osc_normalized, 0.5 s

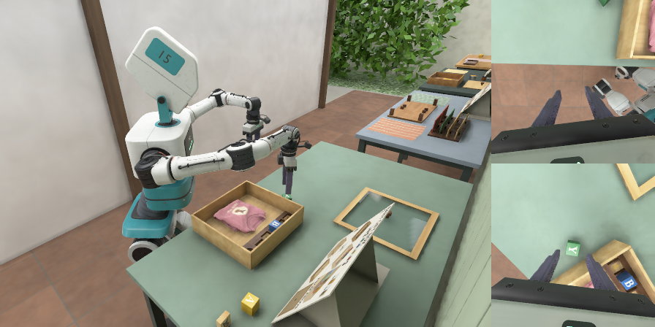R 556 -30 91, 0 0 -100, 3 -100 0, 66. L 425 231 136, 0 0 -100, -56 -83 1, 60. Base. Camera 352 -1090 801, 2 88 -48, 100 -4 -3

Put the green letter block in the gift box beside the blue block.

[0.002, 0.005, -0.033, 0.001, -0.002, -0.016, 0.13, 0.000, 0.000, 0.000, 0.000, 0.000, 0.000, 0.07, 0.000, 0.000, 0.000]
